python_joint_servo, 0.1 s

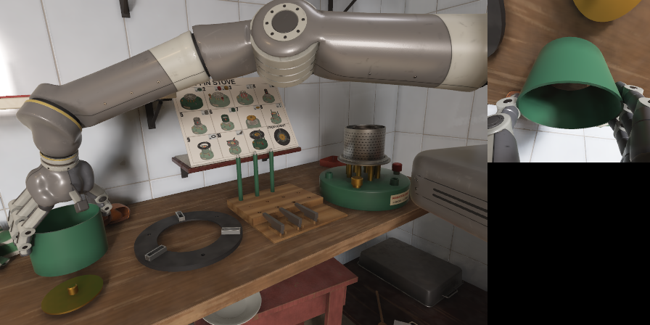R joints -65 75 28 37 -71 62 -51, 382 821 96, 39 31 -87, -62 79 0, 145, tips 0 -85 177, 30 80 179, 0 84 177, -30 80 178. Torso joints 805. Base. Camera -228 487 355, 96 -12 -25, -14 -99 -6
arm.servo_j([-1.138, 1.304, 0.491, 0.640, -1.236, 1.083, -0.882])
arm.gripper.move(0.145)
arm.move_thumb(0.000, -0.085, 0.177)
arm.move_index(0.030, 0.080, 0.179)
arm.move_middle(0.000, 0.084, 0.177)
arm.move_ring(-0.030, 0.080, 0.178)
torso.move(0.805)
base.move(0.000, 0.000, 0.000)

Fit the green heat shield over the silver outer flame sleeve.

arm.servo_j([-1.132, 1.273, 0.490, 0.675, -1.234, 1.087, -0.875])
arm.gripper.move(0.130)
arm.move_thumb(0.000, -0.068, 0.182)
arm.move_index(0.030, 0.072, 0.181)
arm.move_middle(0.000, 0.070, 0.181)
arm.move_ring(-0.030, 0.069, 0.180)
